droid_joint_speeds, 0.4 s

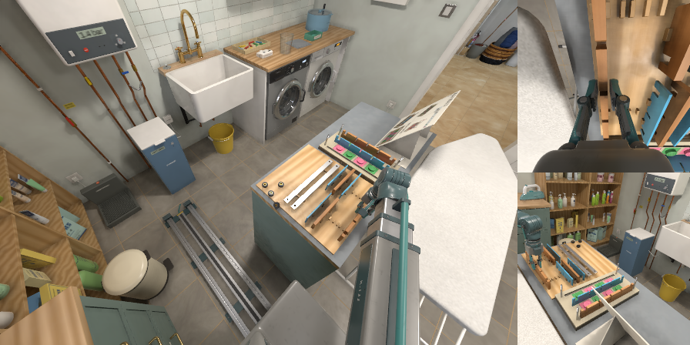R joints -20 90 40 44 0 -90 20, 560 189 894, 0 0 -100, 0 100 0, 18. Torso joints 630. Base. Camera 6 225 1613, 42 45 -79, 73 -68 0

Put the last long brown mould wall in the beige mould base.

[0.00, 0.00, 0.000, 0.000, 0.00, 0.00, 0.00, 1.00, 0.000, 0.000, 0.000, 0.000]
